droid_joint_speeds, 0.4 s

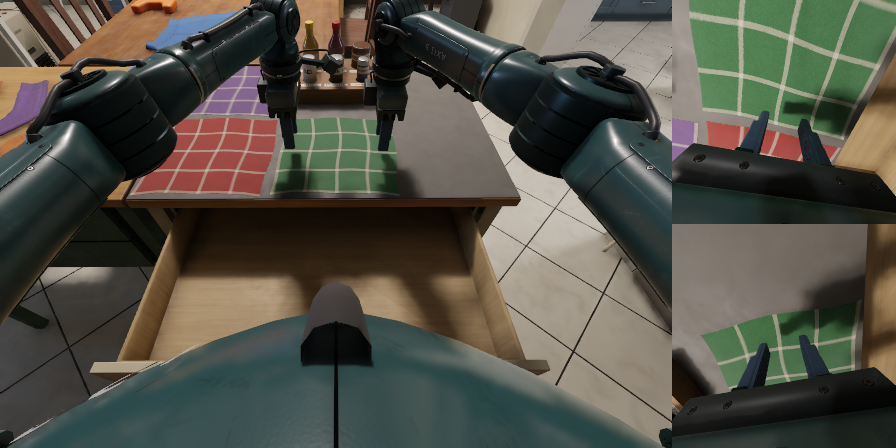R joints 85 3 -81 32 -99 90 -60, 630 -95 797, 0 1 -100, -100 1 0, 42. L joints 84 0 -75 28 74 -92 -64, 634 93 799, -1 0 -100, -100 1 1, 42. Torso joints 261. Base. Head 0 52. Camera 105 0 1182, 62 0 -79, 0 -100 0

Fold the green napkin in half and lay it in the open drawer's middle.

[-0.07, -0.13, -0.03, -0.28, -0.03, -0.12, -0.11, 0.62, -0.04, -0.24, 0.00, -0.52, -0.04, 0.18, -0.29, 0.62, 0.000, 0.000, 0.000, 0.000, 0.00, 0.00]
